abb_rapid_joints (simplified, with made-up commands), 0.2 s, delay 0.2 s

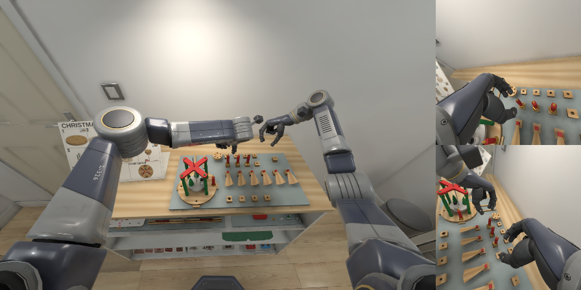R joints 27 73 -31 44 72 -98 -37, 614 -221 193, -26 22 -94, 65 76 0, 31, tips 15 24 125, 24 70 126, 6 70 126, -10 40 66, -21 39 60. L joints -3 98 -104 68 64 -80 114, 599 -53 160, 13 -18 -98, -82 -57 0, 31, tips 15 -24 124, 24 -70 125, 6 -70 125, -10 -40 66, -21 -39 60. Torso joints 628. Base. Camera 119 -1 616, 74 1 -67, 1 -100 0
T_ROB_R: MoveAbsJ [27.1,72.8,-30.9,43.6,72.4,-98.2,-37.1], v10, fine, tool0;
T_ROB_R: g_MoveTo 31.3;
T_ROB_R: Set_thumb [14.8,23.6,124.8];
T_ROB_R: Set_index [24.0,69.6,125.8];
T_ROB_R: Set_middle [6.5,70.2,125.6];
T_ROB_R: Set_ring [-10.1,40.1,66.3];
T_ROB_R: Set_little [-21.0,38.7,59.8];
T_ROB_L: MoveAbsJ [-2.7,98.3,-104.3,68.0,63.5,-80.2,114.5], v10, fine, tool0;
T_ROB_L: g_MoveTo 31.2;
T_ROB_L: Set_thumb [14.6,-23.8,124.3];
T_ROB_L: Set_index [23.8,-69.8,125.0];
T_ROB_L: Set_middle [6.2,-70.0,125.3];
T_ROB_L: Set_ring [-10.0,-40.5,66.1];
T_ROB_L: Set_little [-21.2,-39.1,59.7];
Set_torso [628.3];
Set_base [0.0,0.0,0.0];

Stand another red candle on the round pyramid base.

T_ROB_R: g_MoveTo 30.9;
T_ROB_R: Set_thumb [14.9,23.5,124.8];
T_ROB_R: Set_middle [6.4,70.3,125.6];
T_ROB_R: Set_ring [-10.1,40.0,65.9];
T_ROB_R: Set_little [-20.8,38.6,59.8];
T_ROB_L: MoveAbsJ [-3.6,93.8,-105.7,63.5,60.2,-76.3,113.9], v100, fine, tool0;
T_ROB_L: g_MoveTo 31.0;
T_ROB_L: Set_thumb [14.7,-23.7,124.4];
T_ROB_L: Set_ring [-10.1,-40.6,65.9];
T_ROB_L: Set_little [-21.1,-39.1,59.9];
